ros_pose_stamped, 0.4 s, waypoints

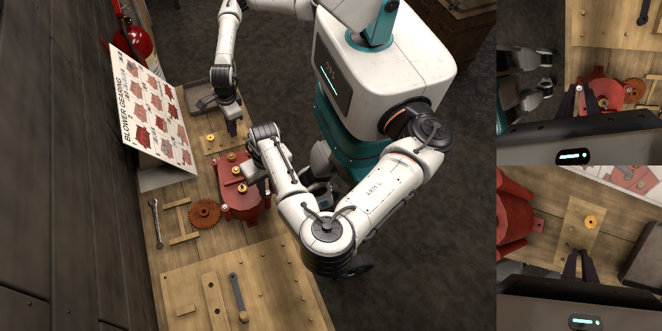R 377 -201 842, 0 0 -100, 19 -98 0, 12. L 341 100 920, 0 1 -100, 97 23 0, 21. Base. Camera 459 559 1824, -8 -52 -85, -96 27 -7
right_pose: {position: {x: 0.3773, y: -0.2014, z: 0.8422}, orientation: {x: 0.995, y: 0.095, z: -0.002, w: 0.001}}
right_gripper: {position: 0.0120}
left_pose: {position: {x: 0.3409, y: 0.0996, z: 0.9200}, orientation: {x: -0.620, y: -0.785, z: -0.004, w: 0.001}}
left_gripper: {position: 0.0210}
base: {forward: 0.0000, left: 0.0000, turn_left: 0.000}

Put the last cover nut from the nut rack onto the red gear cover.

right_pose: {position: {x: 0.3792, y: -0.2014, z: 0.8717}, orientation: {x: 0.995, y: 0.095, z: -0.002, w: 0.001}}
right_gripper: {position: 0.0000}
left_pose: {position: {x: 0.3409, y: 0.0997, z: 0.9180}, orientation: {x: -0.412, y: -0.911, z: 0.000, w: -0.001}}
base: {forward: -0.0007, left: 0.0000, turn_left: 0.000}
